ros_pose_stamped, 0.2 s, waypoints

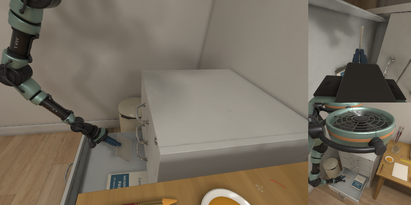R 159 -130 364, 49 -50 -71, 50 -51 70, 2. Camera -173 -574 1028, 68 46 -57, 58 -81 5
pose: {position: {x: 0.1587, y: -0.1298, z: 0.3636}, orientation: {x: 0.856, y: 0.350, z: 0.145, w: 0.352}}
gripper: {position: 0.0020}

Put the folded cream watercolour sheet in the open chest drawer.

pose: {position: {x: 0.1641, y: -0.1343, z: 0.3340}, orientation: {x: 0.856, y: 0.349, z: 0.145, w: 0.352}}
gripper: {position: 0.0000}
